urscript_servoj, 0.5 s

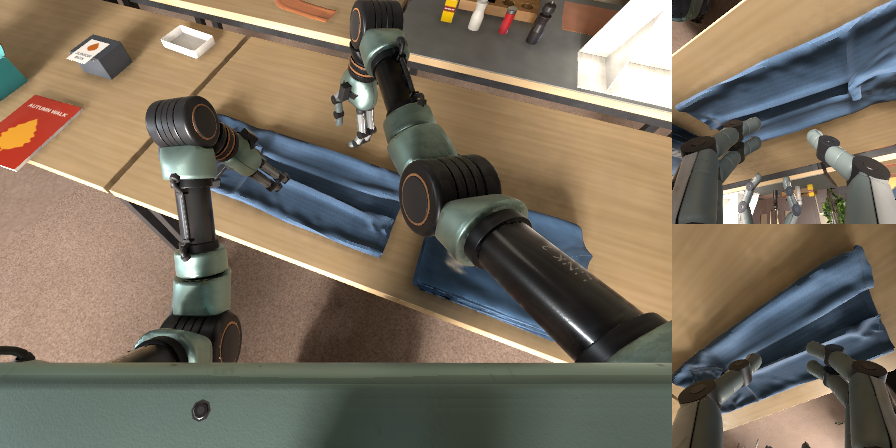R joints 59 -18 44 -1 -100 159, 660 -26 955, 3 16 -99, -81 -58 -11, 49, tips 0 -34 146, 12 32 147, -12 33 147. L joints 17 -7 113 12 -106 -135, 546 139 956, 38 -31 -87, 76 64 11, 50, tips 0 34 146, 12 -33 147, -12 -33 147. Torso joints 726. Base. Head 0 60. Camera 121 2 1471, 49 0 -87, 0 -100 0
servoj([1.0268, -0.3093, 0.7613, -0.0128, -1.7407, 2.7734]) # right
rq_move(156) # right
set_thumb([0.000, -0.034, 0.146]) # right
set_index([0.012, 0.032, 0.147]) # right
set_middle([-0.012, 0.033, 0.147]) # right
servoj([0.3025, -0.1211, 1.9727, 0.2034, -1.8553, -2.3603]) # left
rq_move(155) # left
set_thumb([0.000, 0.034, 0.146]) # left
set_index([0.012, -0.033, 0.147]) # left
set_middle([-0.012, -0.033, 0.147]) # left
set_torso([0.726])
set_base([0.000, 0.000, 0.0000])
set_head([0.0003, 1.0502])

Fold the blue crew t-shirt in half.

servoj([1.0283, -0.3099, 0.7565, -0.0122, -1.7376, 2.7743]) # right
rq_move(154) # right
servoj([0.3038, -0.1213, 1.9700, 0.2027, -1.8546, -2.3604]) # left
set_index([0.012, -0.032, 0.147]) # left
set_base([-0.010, -0.162, 0.1737])
set_head([0.0003, 1.0485])
